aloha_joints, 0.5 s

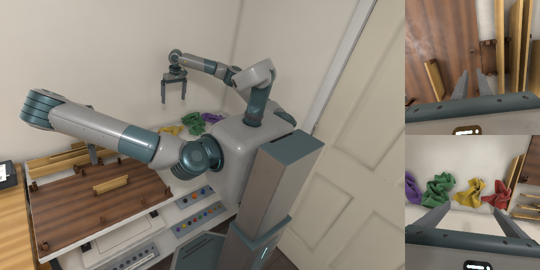R joints 99 16 -86 68 -84 100 -127, 718 -80 251, 0 0 -100, 0 100 0, 128. L joints -55 128 30 101 108 -58 -58, 576 440 86, -1 0 -100, 100 1 -1, 24. Torso joints 678. Base. Camera -352 576 855, 63 -55 -56, -59 -80 12
[-0.952, 2.234, 0.518, 1.758, 1.893, -1.004, -1.009, 0.19, 1.732, 0.276, -1.497, 1.179, -1.474, 1.738, -2.224, 1.00, 0.678, 0.000, 0.000, 0.000]

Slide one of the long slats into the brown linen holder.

[-1.129, 2.357, 0.628, 1.407, 2.030, -1.049, -1.223, 0.19, 1.732, 0.276, -1.496, 1.181, -1.474, 1.738, -2.223, 1.00, 0.678, 0.000, 0.000, 0.000]
